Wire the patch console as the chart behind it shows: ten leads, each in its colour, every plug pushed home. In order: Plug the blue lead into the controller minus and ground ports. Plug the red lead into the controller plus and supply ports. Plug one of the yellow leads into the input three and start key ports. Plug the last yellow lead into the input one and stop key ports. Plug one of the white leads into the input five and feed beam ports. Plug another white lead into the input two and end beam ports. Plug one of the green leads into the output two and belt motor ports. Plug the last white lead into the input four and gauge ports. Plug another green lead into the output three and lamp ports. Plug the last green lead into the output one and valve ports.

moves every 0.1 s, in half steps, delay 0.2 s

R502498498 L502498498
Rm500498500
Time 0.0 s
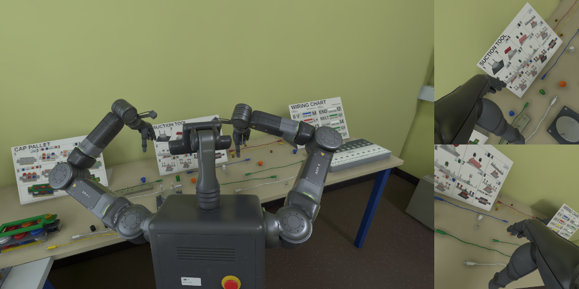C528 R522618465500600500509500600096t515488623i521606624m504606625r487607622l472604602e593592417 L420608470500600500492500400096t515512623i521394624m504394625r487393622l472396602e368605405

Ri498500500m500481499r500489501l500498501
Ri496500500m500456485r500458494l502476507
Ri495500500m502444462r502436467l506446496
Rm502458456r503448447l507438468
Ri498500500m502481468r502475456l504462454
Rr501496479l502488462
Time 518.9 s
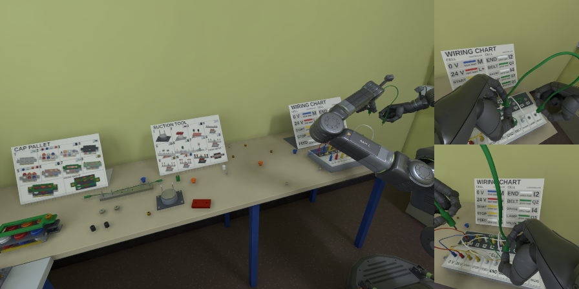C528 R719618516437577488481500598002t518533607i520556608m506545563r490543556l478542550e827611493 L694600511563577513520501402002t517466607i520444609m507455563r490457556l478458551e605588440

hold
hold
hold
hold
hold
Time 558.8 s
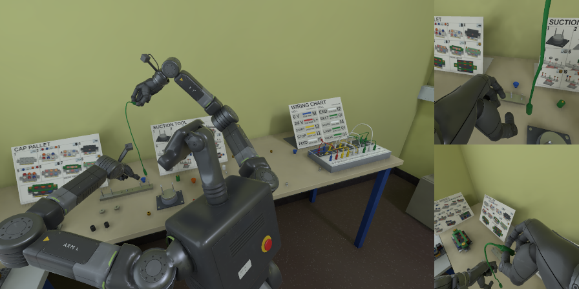C528 R416562466455577454429500570002t517534606i519556608m507545563r490543556l478542551e509584471 L403638451538583541572500431018t517477607i517430608m506457574r490460566l478461560e382602338

hold
hold
hold
hold
hold
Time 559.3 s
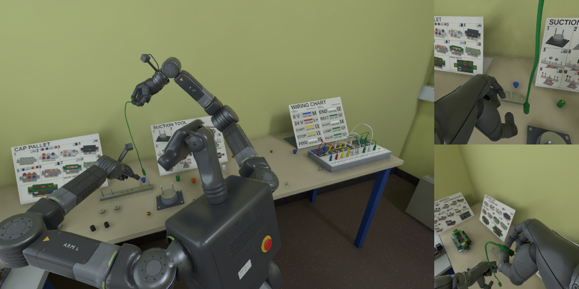C528 R416562466455577454429500570002t519534607i519556607m507545563r490543556l478542551e509584471 L403638451538583541572500431018t517477607i517430608m506457574r490460566l478461560e382602338

hold
hold
hold
hold
hold
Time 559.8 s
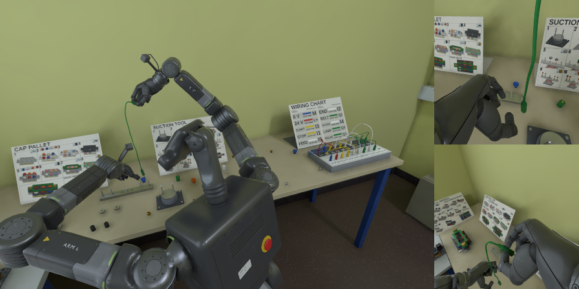C528 R416562466455577454429500570002t519534607i519556607m507545563r490543556l478542551e509584471 L403638451538583541572500431018t517477607i517430608m506457574r490460566l478461560e382602338

hold
hold
hold
hold
hold
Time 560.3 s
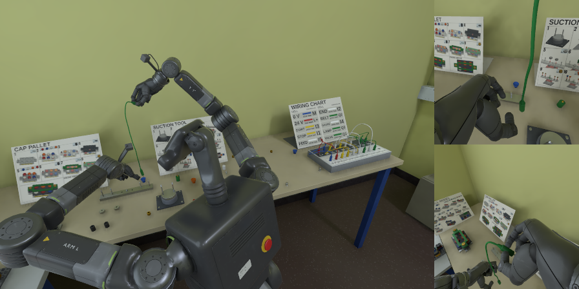C528 R416562466455577454429500570002t519534607i519556607m507545563r490543556l478542551e509584471 L403638451538583541572500431018t517477607i517430608m506457574r490460566l478461560e382602338

hold
hold
hold
hold
hold
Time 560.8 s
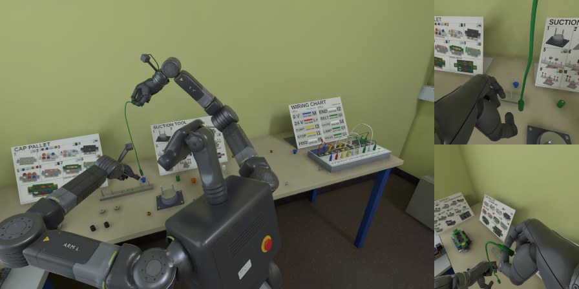C528 R416562466455577454429500570002t519534607i519556607m507545563r490543556l478542551e509584471 L403638451538583541572500431018t517477607i517430608m506457574r490460566l478461560e382602338

hold
hold
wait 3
Rt500505498 L508498500502500496500
L516498502504500492500
L520500506504500492500
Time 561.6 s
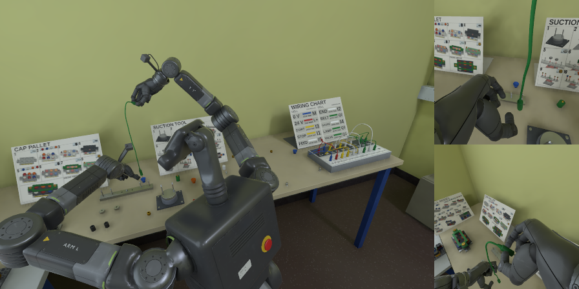C528 R416562466455577454429500570002t519534607i519556607m507545563r490543556l478542551e509584471 L403638451539583541572500431018t517477607i517430608m506457574r490460566l478461560e382602338

L520500510504500494500
L518498514e504494516
L516496514
L512494508
L506498502
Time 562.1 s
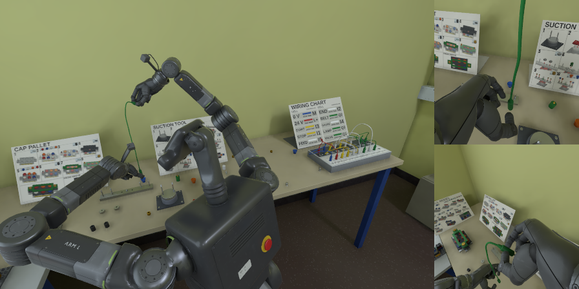C528 R416562466455577454429500570002t518534607i519556607m507545563r490543556l478542551e509584471 L407638454543579543572498431018t517477607i517430608m506457574r490460566l478461560e382603339

hold
hold
hold
hold
hold
L504498500t501495500i501505500
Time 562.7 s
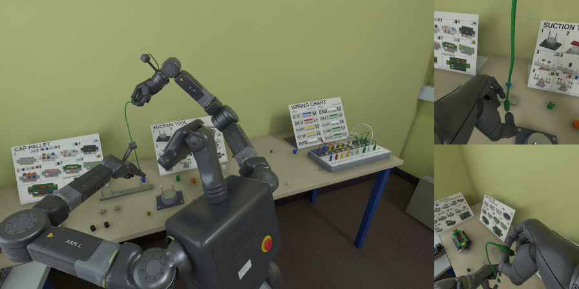C528 R416562466455577454429500570002t518534607i519556607m507545563r490543556l478542551e509584471 L408638455543579543572498431018t517477607i517430608m506457574r490460566l478461560e383602341

hold
L504498500i501505500
Lt500498500i501505500
Lt500499500i501505500
Lt500498500i500505500
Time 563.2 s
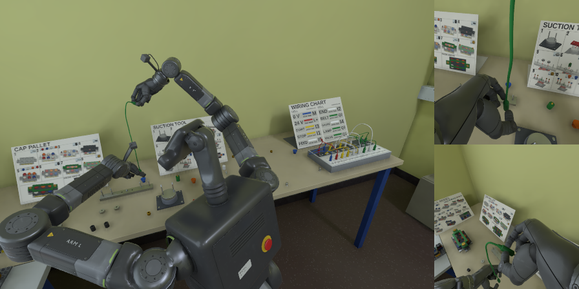C528 R416562466455577454429500570002t518534607i519556607m507545563r490543556l478542551e509583471 L409638455543579543572498431011t518472607i518435608m506457574r490460566l478461560e383602341

Lt500497500i500505500
Lt500496500i500505500
Lt500496500i501505500
Lt500496500i501505500
Lt500500499i500502499
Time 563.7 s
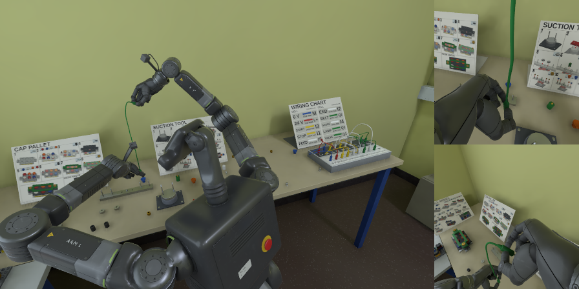C528 R416562466455577454429500570002t518534607i519556607m507545563r490543556l478542551e509583471 L409638455543579543572498431003t518468607i518443608m506457574r490460566l478461560e383602341

Lt500498498i500504497m500500498r500500498l501500499
Lt501495496i501506495m500500497r500500497l501500497
Lt501493496m500500497
Lt501493497i502508496m500500497r500500497
Lm500500497r500500497l501500498
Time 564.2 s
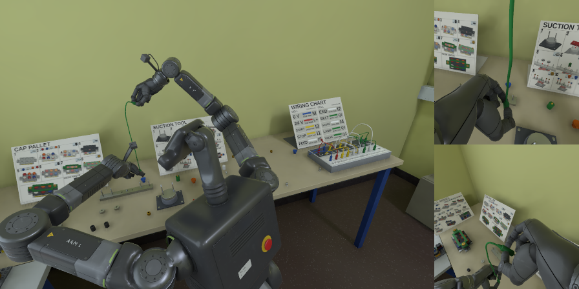C528 R416562466455577454429500570002t518534607i519556607m507545563r490543556l478542551e509583471 L409638455543579543572498431001t518467606i519444608m506457572r490460564l479460558e383602341

Lt500494497m500500497l501500498
Rt500505497i500496498 Lm500500497r500500497l500500498
Lm500500497r500500497l500500498
hold
Lm500500497r500499497l500499498
